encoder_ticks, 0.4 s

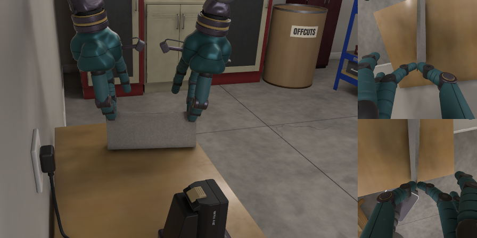R joints -48 59 -27 102 -1 24 88, 658 120 982, 18 -3 -98, 55 -83 12, 0, tips 0 -17 233, 37 128 231, 0 11 236, -37 127 231. L joints 17 64 22 58 -33 66 -50, 855 241 982, -6 -17 -98, -52 85 -12, 0, tips 0 15 232, 37 -128 231, 0 -13 236, -37 -128 231. Torso joints 230. Camera 271 975 1389, 41 -81 -42, -88 -46 4
1502,2725,1738,3207,2034,2323,3052,0,0,-17,233,37,128,231,0,11,236,-37,127,231,2245,2779,2293,2707,1673,2795,1477,0,0,15,232,37,-128,231,0,-13,236,-37,-128,231,230

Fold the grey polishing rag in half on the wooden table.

1514,2718,1745,3209,2037,2320,3047,0,0,-9,230,37,128,231,0,0,232,-37,128,230,2231,2787,2285,2687,1667,2817,1478,0,0,9,230,37,-127,231,0,-2,231,-37,-127,231,230
